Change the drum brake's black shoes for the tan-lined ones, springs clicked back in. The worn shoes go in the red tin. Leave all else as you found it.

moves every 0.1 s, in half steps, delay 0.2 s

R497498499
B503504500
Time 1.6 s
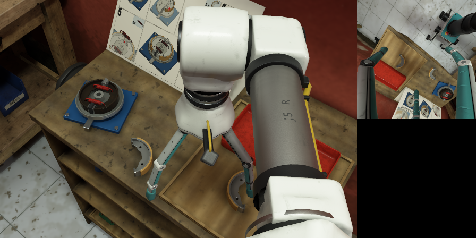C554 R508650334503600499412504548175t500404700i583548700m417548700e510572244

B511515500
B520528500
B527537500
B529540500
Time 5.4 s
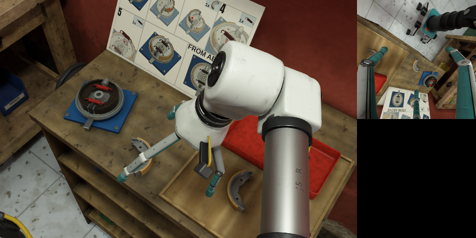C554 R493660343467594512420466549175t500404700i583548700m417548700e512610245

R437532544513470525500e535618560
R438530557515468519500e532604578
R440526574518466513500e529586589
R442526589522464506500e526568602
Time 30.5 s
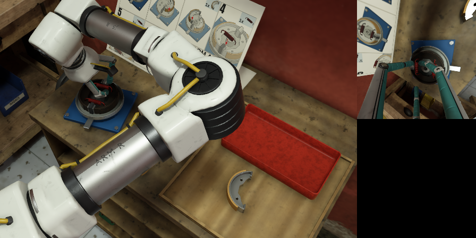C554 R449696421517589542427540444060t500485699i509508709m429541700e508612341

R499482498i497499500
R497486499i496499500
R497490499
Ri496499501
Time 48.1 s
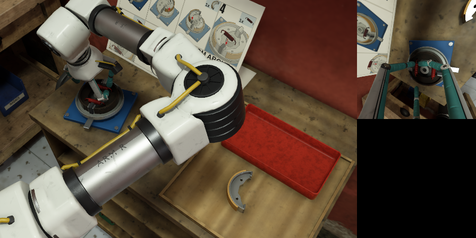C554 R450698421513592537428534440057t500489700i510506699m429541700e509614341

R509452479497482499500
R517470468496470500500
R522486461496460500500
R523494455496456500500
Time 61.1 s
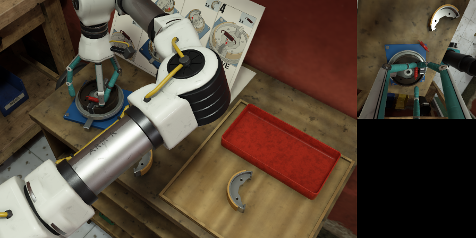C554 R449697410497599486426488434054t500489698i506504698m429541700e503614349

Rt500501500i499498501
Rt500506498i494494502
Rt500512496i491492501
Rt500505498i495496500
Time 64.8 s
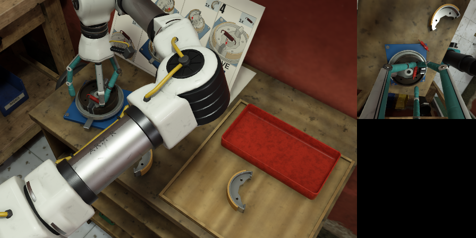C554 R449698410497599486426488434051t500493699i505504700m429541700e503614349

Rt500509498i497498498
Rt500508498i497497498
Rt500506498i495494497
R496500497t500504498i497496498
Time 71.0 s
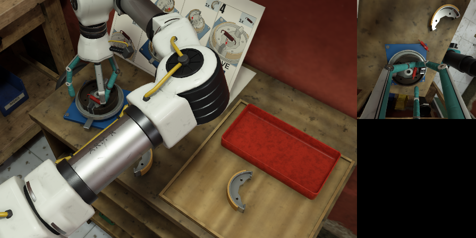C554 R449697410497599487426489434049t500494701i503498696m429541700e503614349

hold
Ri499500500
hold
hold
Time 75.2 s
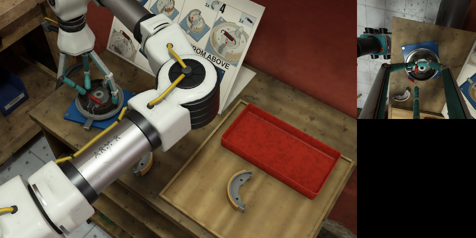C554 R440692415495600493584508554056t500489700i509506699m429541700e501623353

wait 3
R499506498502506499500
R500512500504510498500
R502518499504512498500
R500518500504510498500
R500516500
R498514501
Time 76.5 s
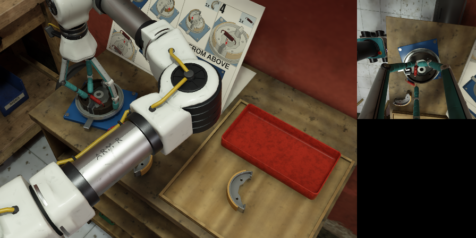C554 R441697415495600495587506548057t500489700i509506699m429541700e502625352

hold
Rt500507499i494496499
hold
hold
Rt500507499i496497499
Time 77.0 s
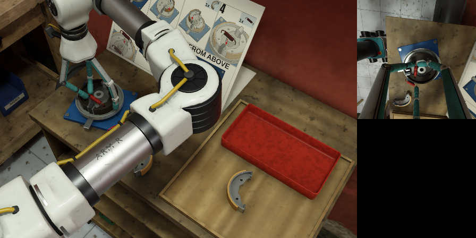C554 R441697415495600495587506548052t500492699i506504699m429541700e502625352

Rt500510497i495496497
Rt500513496i493494496
Rt500514495i491492495
Rt500515493i490490494
Rt500516493i489488494
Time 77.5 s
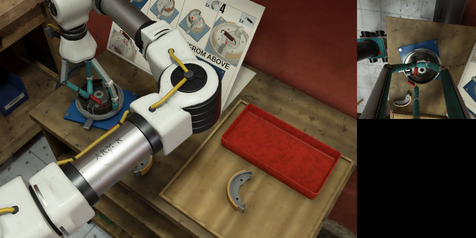C554 R440697415495600495587507548050t500494700i504504699m429541700e502625352

hold
hold
R501498497500496500500
R500498496502490499500
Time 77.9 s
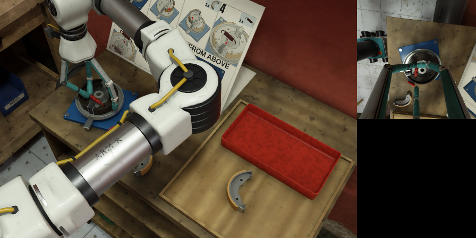C554 R440697415495600495587507548049t500496699i504504698m429541700e502625352

R498498492502482499500
R494498489504476498500t500499500i498495499
R492498486504474498500t500499500i497491498
R491498484504474498500i496487497
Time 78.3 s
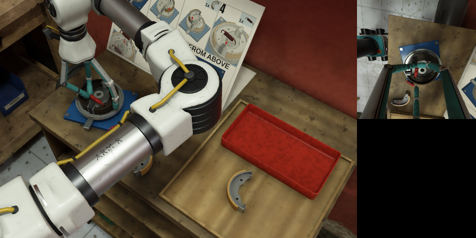C554 R440697414496600495584506554049t500497698i504506699m429541700e503625352

R491496487502478499500i494485495
R492498490502482499500t500504499i492485493
R493498495t500508498i491485493
hold
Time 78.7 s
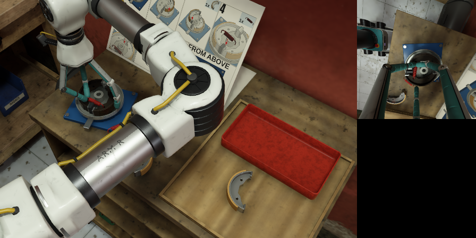C554 R440697412497600497576504565051t500492699i505502699m429541700e503625351

hold
Rt500502499i497506500m500500499
hold
R497498499i496505500
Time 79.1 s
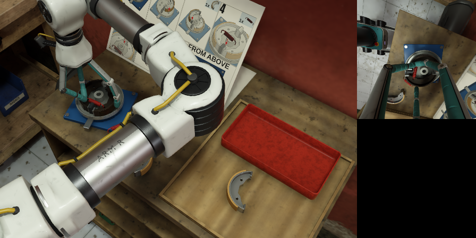C554 R439697412497600497574504568051t500494700i506497697m428542700e503625351

Rt500502499i495503500
Rt500501500i494501500
Ri492500499m500500501
Ri490497497
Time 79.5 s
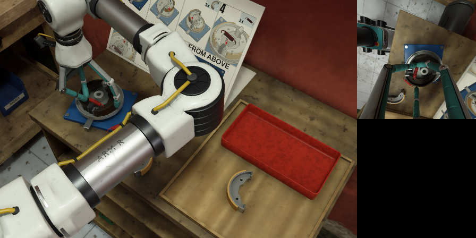C554 R439697412497600497574504568050t500496698i505504699m428542699e503625351

Ri489495496
Ri488493494
Ri488491493
Ri490493494
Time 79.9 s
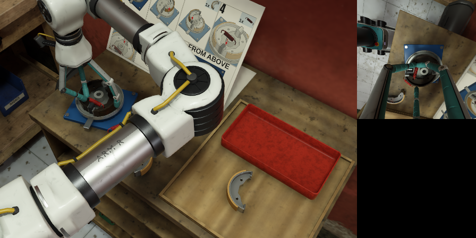C554 R439697412497600497574504568050t500495699i504503699m427542700e503625351

Rt500502499i496497498
R499496498i499499499
R501484497
R502472499500502500500i498499499
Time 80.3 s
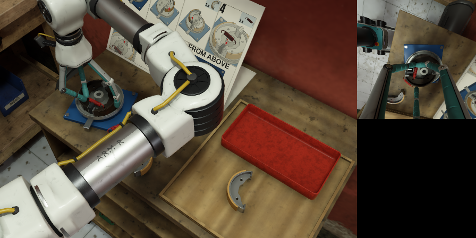C554 R439697412497600497574504568050t500494699i504502698m427542700e503625351

R504458498500510500500
R502456499498524501500
R502462499494546501500
R504476498490568503500
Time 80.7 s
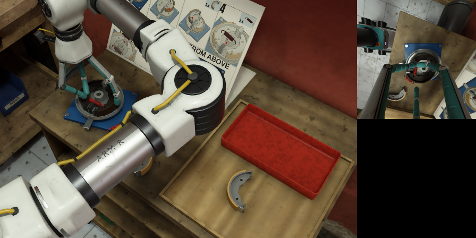C554 R440693412497600497575504565050t500494699i504503698m428542700e504623350

R504486500489584501500
R506490499487594501500
R506492499486596499500e498492501
R505494497485598497500
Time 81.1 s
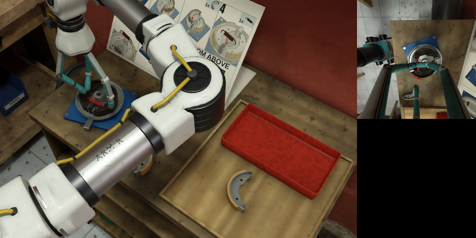C554 R441689412494600494595508532050t500494699i504503698m428542700e503622350

R506496499484598495500
R504498500484598495500
R504498500483598494500
R506500499482596492500
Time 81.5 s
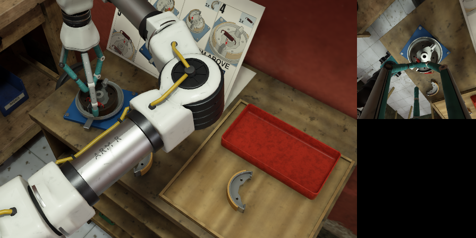C554 R442688411490599489597507475050t500494699i504503698m428542700e503620351

R506498499481596490500
R506498499480596488500e496492502
R506498499479596487500
R506498499479596487500
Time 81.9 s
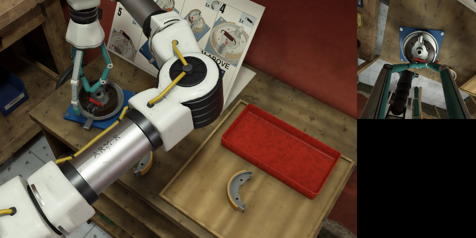C554 R443688411487598485569498427050t500494699i504503698m428542700e502620351

R506498499478596485500
R506500499477594483500
R506500499476594481500
R504500498475594479500e492490507
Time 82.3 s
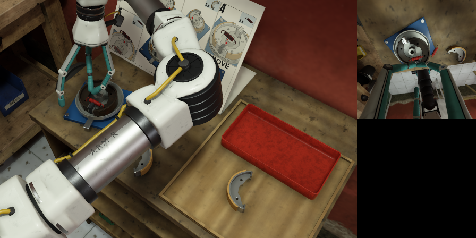C554 R444688411485597480520483403050t500494699i504503698m428542700e502618352

R504500498474594478500
R506502499473592476500
R506502499473590476500
R506504499473586476500
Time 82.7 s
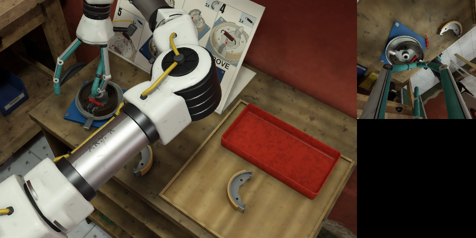C554 R445688410484595474465470411050t500494699i504503698m428542700e501617353

R504508500476578477500
R502512499480564481500
R502522499488540486500
R500526500493520492500
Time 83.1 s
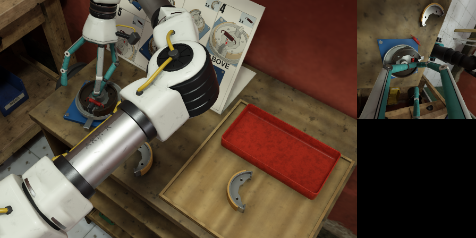C554 R446690410483593468424467444050t500494699i504503698m428542700e499616354

R499522498
hold
hold
R497498499
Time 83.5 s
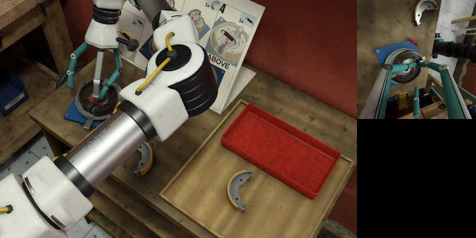C554 R447694410483593466416468455050t500494699i504503698m428542700e499618355

hold
Rt500497500i503501501
Rt500490500i509504501
hold
hold
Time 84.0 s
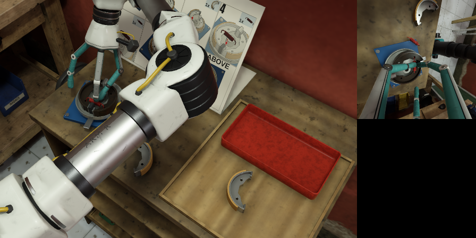C554 R447694410483593466416468455052t500493699i506504699m428542700e499618355

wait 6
Rt500503500
hold
hold
hold
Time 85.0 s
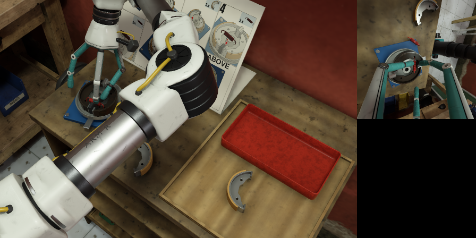C554 R447694410483593466416468455062t500486699i513507699m428542700e499618355

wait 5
R496506500
R492514502
R492520502500498500500
R491520500
R494518497
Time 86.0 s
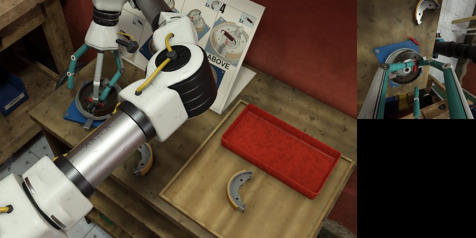C554 R446695410483593466416468455062t500487699i513507699m428542700e499618355

R495514496
R495508496
Rt500499501
Ri501501501
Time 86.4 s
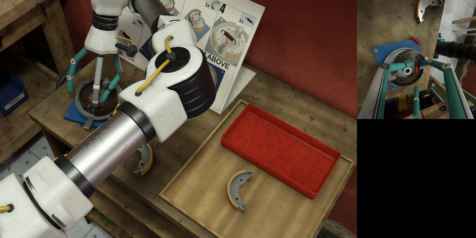C554 R446698410483593466417468455061t500487699i513507699m428542700e498620356

Ri503503502
Rt500501501i504504503
Rt500502500i506505503
Ri508506503
Rt500502498i509507503
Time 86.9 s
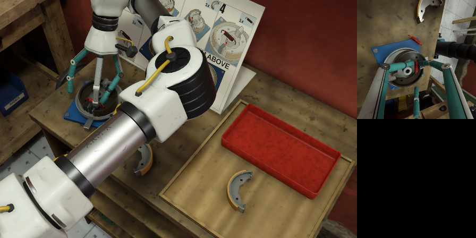C554 R446699410483593466417468455061t500486701i512507699m428542700e498620356

Rt500502497i510508503
Ri511509503
Rt500501498i512509503
R498500496496500502500t500499500i513510503
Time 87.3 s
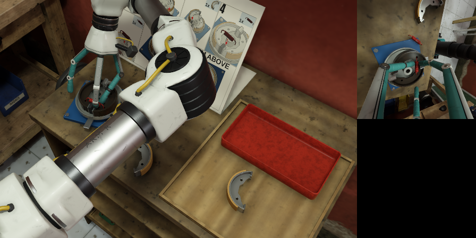C554 R446699410483593466417468455061t500488698i512507700m428542700e498620356

R498500496489500506500t500498502
R499502498488502507500i513510503
R496502497i513508503
R495500496495500503500i512507502
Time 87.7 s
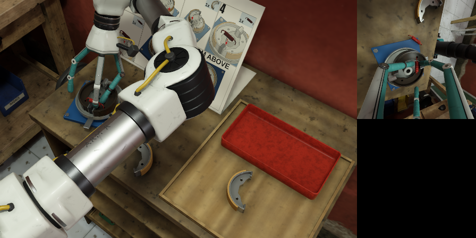C554 R446699410481591464417465456063t500487699i514509700m428542700e498621356

Ri510505503
Ri509504503
Ri508503504
Ri506502504
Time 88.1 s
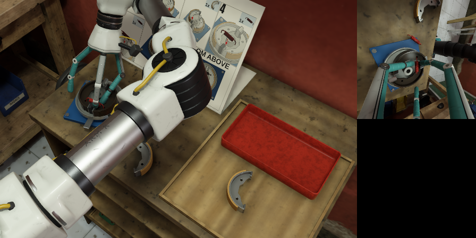C554 R446699411479590461418462457063t500486700i515509699m428542700e497623358

Ri505502504
Ri505502503
Ri505502501
Rt500503500i499499500
Ri495498498
Rt500503500i493496498
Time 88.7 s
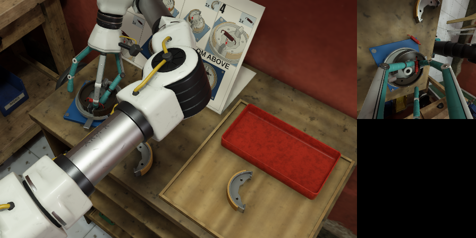C554 R446698410479590461418462457062t500486700i513507701m428542700e497623358

Rt500504500i491496497
Rt500506499i492496497
Rt500508498
Rt500509497
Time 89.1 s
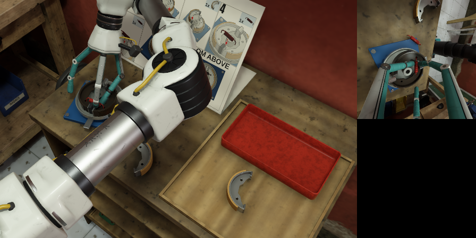C554 R446699410479590461418462457058t500487700i509505700m428542700e497623358

Rt500510496i494496497
Rt500510496
Rt500510495i495495496
hold
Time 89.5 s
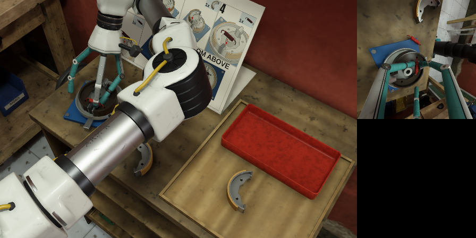C554 R446699410479590461418462457057t500489700i509506700m428542700e497623358

hold
hold
hold
R496490500
R499480503
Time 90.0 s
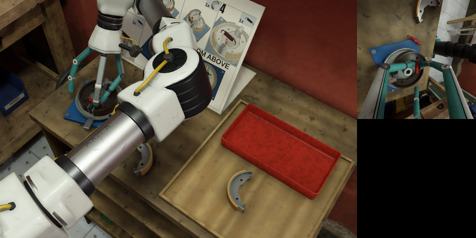C554 R446699410479590461418462457057t500490698i510507698m428542700e497623358

R501460506502502499500e496476500
R505446509503504496500e495466498
R518450513506514490500e503466489
R533468518510524485500
